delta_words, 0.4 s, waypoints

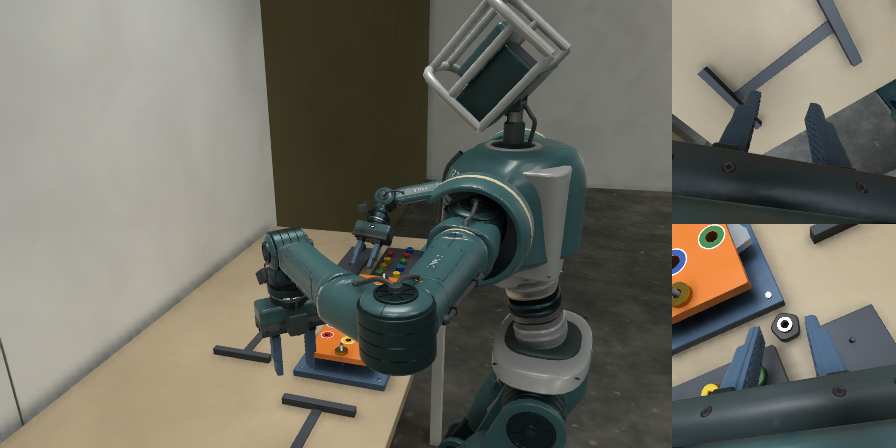R 54 640 1460, -37 70 -60, -85 -1 52, 40. L -89 531 802, 0 100 0, 93 0 36, 44. Base. Camera 699, -1 34 94, 100 4 0

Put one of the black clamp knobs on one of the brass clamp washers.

R down 13 tipnear 1 L right 0 B500500500
